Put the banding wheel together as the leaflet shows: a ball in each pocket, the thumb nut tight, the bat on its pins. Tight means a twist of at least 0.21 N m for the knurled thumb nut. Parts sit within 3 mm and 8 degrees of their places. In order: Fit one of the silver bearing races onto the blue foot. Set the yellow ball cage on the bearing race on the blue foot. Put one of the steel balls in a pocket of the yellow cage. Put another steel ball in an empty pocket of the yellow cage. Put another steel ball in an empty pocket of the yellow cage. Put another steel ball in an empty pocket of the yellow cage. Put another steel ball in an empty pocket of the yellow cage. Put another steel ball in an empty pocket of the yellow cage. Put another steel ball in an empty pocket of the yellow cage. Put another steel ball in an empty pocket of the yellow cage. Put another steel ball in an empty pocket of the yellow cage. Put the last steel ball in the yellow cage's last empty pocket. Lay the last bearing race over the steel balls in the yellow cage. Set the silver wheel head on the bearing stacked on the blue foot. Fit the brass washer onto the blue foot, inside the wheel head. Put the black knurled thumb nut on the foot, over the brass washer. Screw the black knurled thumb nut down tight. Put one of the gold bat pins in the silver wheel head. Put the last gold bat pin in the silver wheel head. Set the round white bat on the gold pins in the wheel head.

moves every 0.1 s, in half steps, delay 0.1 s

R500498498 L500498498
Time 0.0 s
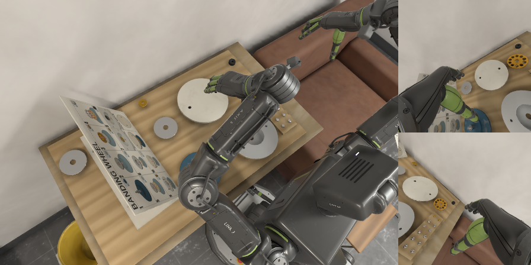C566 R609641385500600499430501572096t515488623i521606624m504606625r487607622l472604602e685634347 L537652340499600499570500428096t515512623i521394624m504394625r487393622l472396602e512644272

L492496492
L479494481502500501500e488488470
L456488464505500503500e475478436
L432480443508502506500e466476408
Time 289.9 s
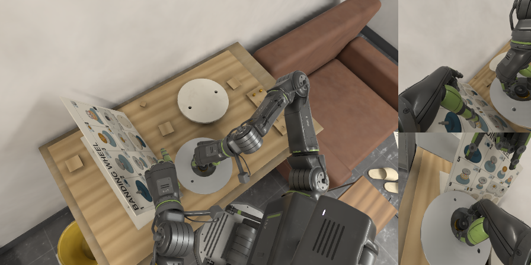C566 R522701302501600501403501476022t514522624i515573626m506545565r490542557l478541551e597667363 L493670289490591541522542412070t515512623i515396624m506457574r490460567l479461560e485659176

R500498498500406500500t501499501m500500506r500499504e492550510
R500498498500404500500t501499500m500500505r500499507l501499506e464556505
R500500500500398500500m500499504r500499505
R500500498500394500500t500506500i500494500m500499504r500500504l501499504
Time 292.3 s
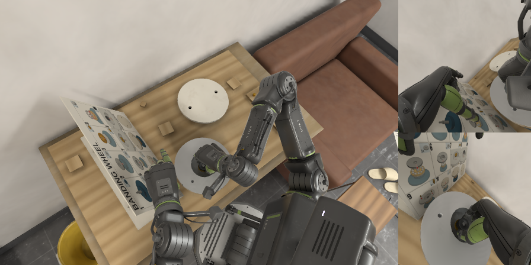C566 R522701302500600500420500560018t515524624i516571626m507544565r490541558l478541552e579652352 L492670288490591541522542412070t515512623i515396624m506457574r490460567l479461560e485659176

R504498501500398500500
R502498501500394500500t500497500i500502500m500500502r500500502l500500501
R502498500502398500500m500500506r500500503l501498503e567558536
R502498500500400502500i499500500m500500506r500499503l500499503
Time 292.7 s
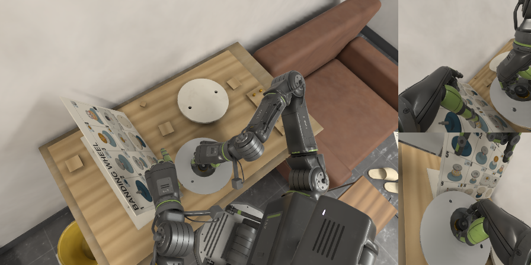C566 R522701302501600501400501495022t515521624i516573626m507543567r490541560l478540553e594666362 L493670289490591541522542412070t515512623i515396624m506457574r490460567l479461560e485659176

R500498498498402500500m500500506r500500502
R500500498500404500500r500500502l500500502e492554510
R500500500500404500500r500500502e466558505
R502500500500398500500m500500501r500500502l500500502
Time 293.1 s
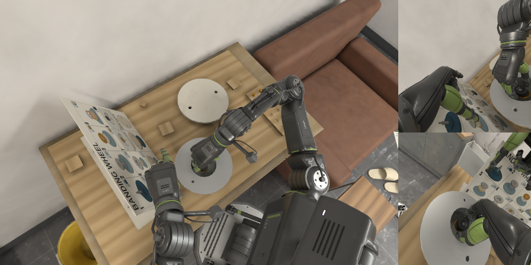C566 R522701302501600501436501423022t515521624i515573626m507543573r491540563l478540557e593677364 L493670289490591541522542412070t515512623i515396624m506457574r490460567l479461560e485659176

R501498498500394500500t500505500i500494500m500500501r500500504l501499503
R501498498500392500500
R500500498500412500500i500494499
R501500498500456500500t500499500i500497499
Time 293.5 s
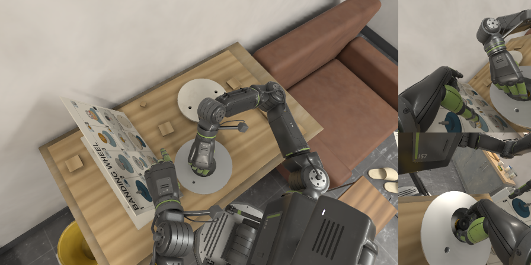C566 R522701302500600500497500400017t515525624i515569626m507543574r491540566l479539559e578682361 L492670289490591541522542412070t515512623i515396624m506457574r490460567l479461560e485659176

R501498498500508500500t500504499i501493498r499500499
R502498500502560500500t500510498i501489498m500500497r500500497l500500498
R502498501500594500500t501512498i501489498r500500497l501500497e574484522
R502498501499608502500t502512497i501488497m500500497r500500497
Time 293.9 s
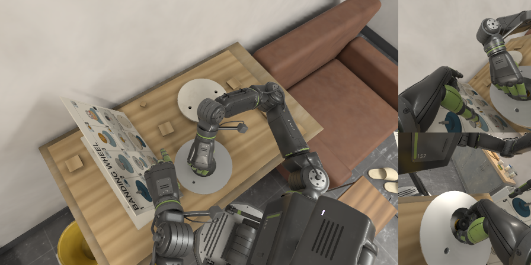C566 R522701302501600500463500407015t514526624i515568626m507543571r490540564l479539558e586681363 L493670288490591541522542412070t515512623i515396624m506457574r490460567l479461560e485658176

R502498500499608502500i502487496m500500497r500500497l501500497
R502496500498604500500i502486496m500500497r500500497
R502496500500600500500m500500497r500500497l500500498
R501496498500598502500m500500497r500500497l500500498e494458491
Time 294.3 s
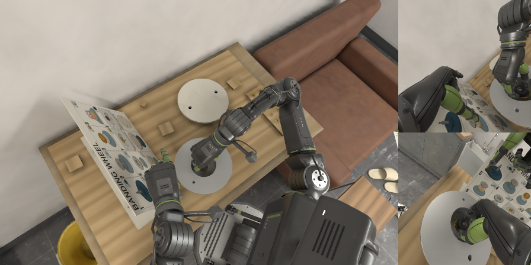C566 R522702302501600500408501461014t515527624i515568625m507543568r491540561l480539555e594675364 L492670288490591541522542412070t515512623i515396624m506457574r490460567l479461560e485658176

R501496498500600502500
R501496498499602502500m500500497r500501498l500501498
R501496498500606500500e428432461
R501496496500608500500
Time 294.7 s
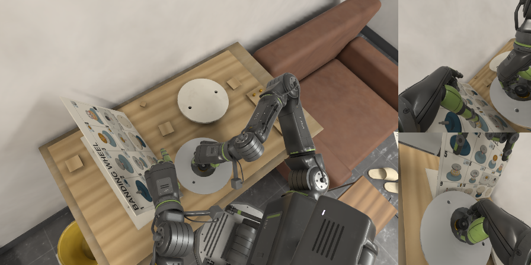C566 R522702302501600499407501536014t515527624i515568625m507544564r491541558l479540552e584664359 L493670289490591541522542412070t515512623i515396624m506457574r490460567l479461560e485659176

R501496496500604500500t501508498i501489497m500501499r499501499e431410433
R501496498502566501500t500503499i500496499r500500499e468422448
R501496498502516501500t501499500i500501500m500500501r500499500e501462479
R504496499502460500500t501497500i500503500
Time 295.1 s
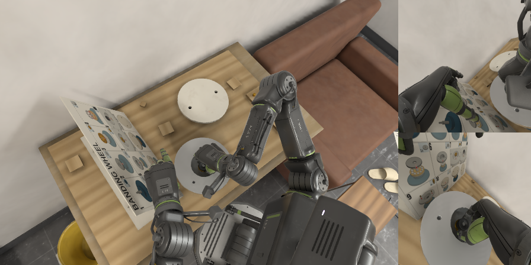C566 R522702302500600500434500575016t514526624i515569625m507544564r490541557l479540552e577650350 L492670288490591541522542412070t515512623i515396624m506457574r490460567l479461560e485658176

R502498501502416500500t501497500i501503500r500500501
R502498501500398500500
R502498501500396500500t500498500i500501500m500500501r500500502l500500502e578564546
R502498501502400500500m500499505r500500503l500498502
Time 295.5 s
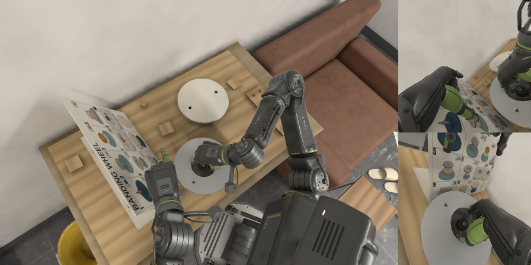C566 R522702302501600500401501515020t515523624i516572625m507544565r491540559l479540552e591662360 L493670289490591541522542412070t515512623i515396624m506457574r490460567l479461560e485659176

R502498500500404502500m500500506r500500504l500499505
R500498498500406500500m500500505r500500504
R500498498500406500500t500499501l500501503e494550510
R500500500500404500500m500500502r500500502
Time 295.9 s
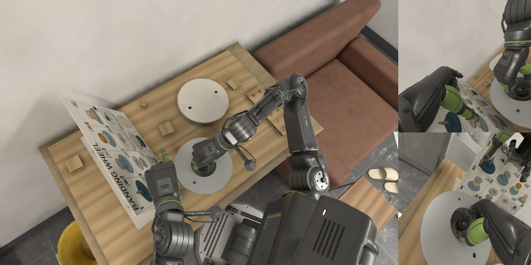C566 R522701302501600501416501445021t515522624i515572625m507543571r491540563l479539557e596673364 L493670288490591541522542412070t515512623i515396624m506457574r490460567l479461560e485659176

R502500500500400500500m499500502r499500502l500500502
R501500498500394500500t500505500i500496500m499500503r499500502
R501500498500392500500t500506500
R500498498500406500500i500495500r500500501
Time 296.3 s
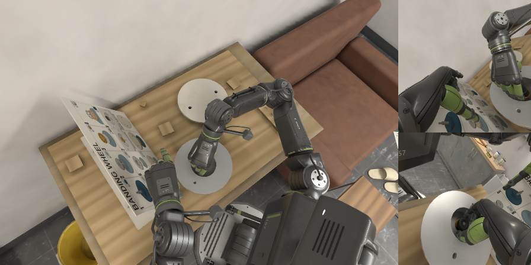C566 R522701302500600500480500402017t515525625i515570625m506543574r490540565l479539559e583679362 L493670289490591541522542412070t515512623i515396624m506457574r490460567l479461560e485659176

R501498498500450500500t500502499i500498499
R501498498502490500500t500506498i501494498m500500498r500500499l500501499
Rt500511497i502489498m500500497r500500497l501500497
Rt500512497i501489498l501501497
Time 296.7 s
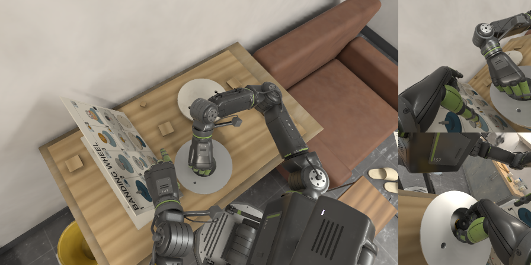C566 R522701302500600500501500400014t516527624i516569625m506543572r490540564l479539557e578680360 L493670288490591541522542412070t515512623i515396624m506457574r490460567l479461560e485658176

R501498498500500500500i501488497m500500497r500500497
Rt500512497m500500497r500500497l501500498
Rm500500497l500500498
Rt500513497m500500497r500500497l500500498
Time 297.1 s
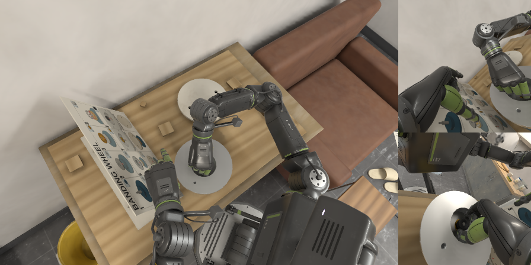C566 R522701302500600500501500400014t516527624i515568625m506543568r490540561l479540555e578680360 L493670288490591541522542412070t515512623i515396624m506457574r490460567l479461560e485658176

hold
Rm500500497r500501497l500501498
R502498500500516500500
R502498500500558500500m500500497r500501498l500501498
R502498500500594502500
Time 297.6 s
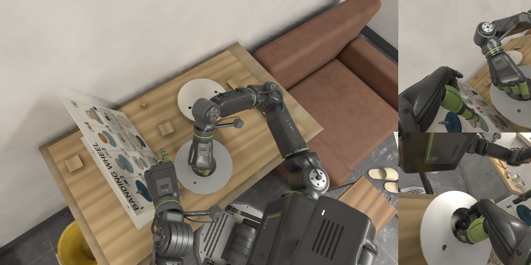C566 R522702302501600500481500402014t515527624i515568625m506543565r490541558l478541552e582680362 L492670288490591541522542412070t515512623i515396624m506457574r490460567l479461560e485659176

R502498500500608502500t502512497m500501498r500501499l500501499e577480517
R500498500499606502500
R500496498499602502500
R500496498498600500500m500501500r500501499
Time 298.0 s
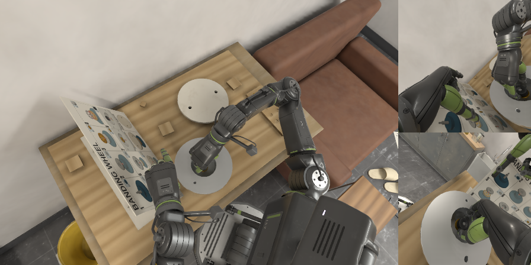C566 R522702302500600500417501445014t515528624i515569625m506544563r490542557l478542551e595675364 L493670288490591541522542412070t515512623i515396624m506457574r490460567l479461560e485659176

R500496498498598500500e496456491
R501496498500598500500
R501498498500602500500
R500498498498606500500
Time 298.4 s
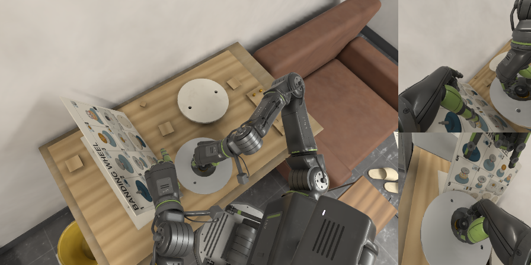C566 R522702302501600500401501517014t515528624i515568625m506545563r490542556l478542551e589665361 L493670288490591541522542412070t515512623i515396624m506457574r490460567l479461560e485659176

R501496498498608500500e419432449
R501498498500604500500t501509498i501490498e428418436
R501498498502564500500t500504499i500496499
R502496500502514500500t500499500i500501500e494480485
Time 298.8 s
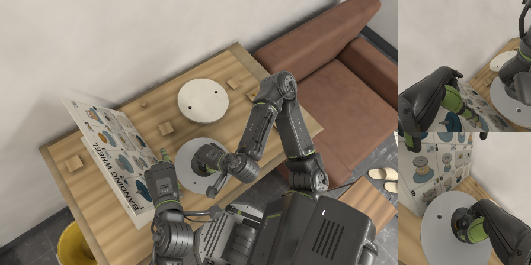C566 R522702302500600500434500576015t515527624i515569625m506545563r490542556l478542551e575651350 L492670288490591541522542412070t515512623i515396624m506457574r490460567l479461560e485658176

R502498501500460500500t501497500i500503500
R502498501500416500500t501497500i500503500
R502498501500398500500e580562556
R502498501500396500500i500499500
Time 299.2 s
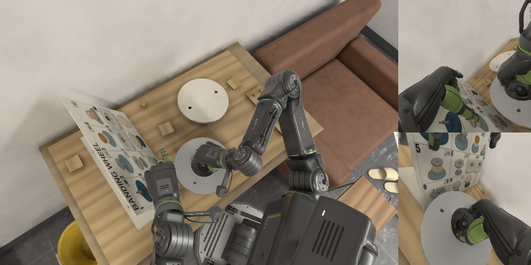C566 R522702302501600500406501534020t515524624i515572625m506545563r490542556l478542551e587659358 L493670288490591541522542412070t515512623i515396624m506457574r490460567l479461560e485658176

R502498500500400502500t500498500i500499500m500499505r500498503l500500502
R501498498500402502500i500501500m500498507r500498506l501498505
R501498498500404500500t500498500i500501500m500499507l500499504
R500498498498406500500m500500505r500500505l500499504e499552511
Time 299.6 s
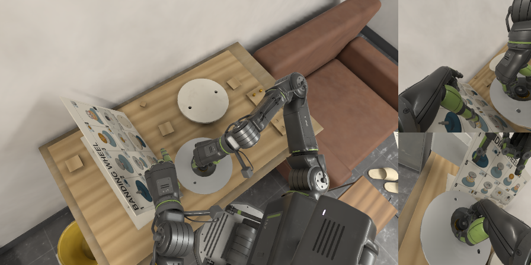C566 R522702302501600501412501453021t515522624i515572625m506543570r490540562l478540556e596671363 L493670288490591541522542412070t515512623i515396624m506457574r490460567l479461560e485658176

R500498500498404500500l500499503e470560506
R500498500500398500500m500500502r500500502l500500502
R500500498500394500500t500504500i500496500m500500503r500500503l501499502
R500500498500392500500m500500502
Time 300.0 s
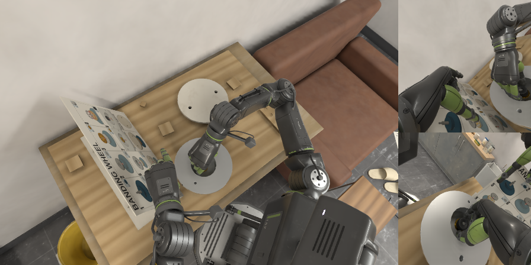C566 R522701302501600500460500408020t516523624i515571625m506543573r490540565l478540558e586681363 L493670289490591541522542412070t515512623i515396624m506457574r490460567l479461560e485658176

R501498498500406500500
R501498498500450500500t499503500i500501500
R501498498500502502500t499502500i500498500
R502498500502556501500t500507499i501493499m500500498r500500498l500500499e548488517
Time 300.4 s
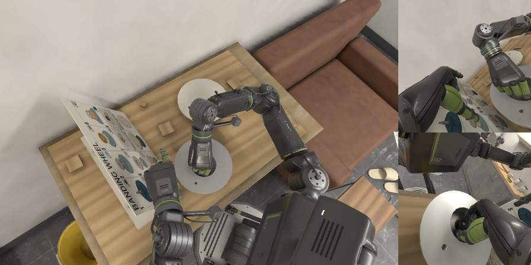C566 R522702302500600499498499400017t515525624i515570625m506543574r490540566l479539559e578683360 L492670288490591541522542412070t515512623i515396624m506457574r490460567l479461560e485658176

R504498499502594500500t500510498i501489498m500500497r500500497l500500497
R504498499498606500500t502510497i501489497m500500497l501500497
R502498500499608502500t503510497i501488497m500500497r500500497
R500496498499604502500m500500497r500500497l501501498e544466503
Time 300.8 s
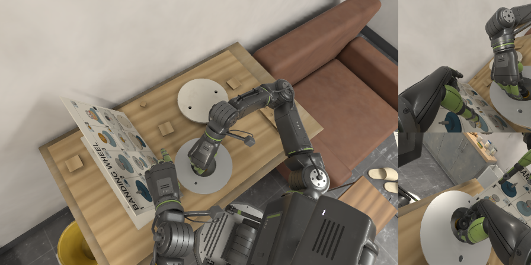C566 R522702302501600500430501428014t514527624i515569625m506543570r491540563l479539556e592679364 L493670288490591541522542412070t515512623i515396624m506457574r490460567l479461560e485658176

R501496498498600500500m500500497l500500498
R501496498498598500500i501489498m500500497r500500497l500500498
R501496498500598502500m500500497l500500498
R501496498500602502500m500500497r499500497l500501498
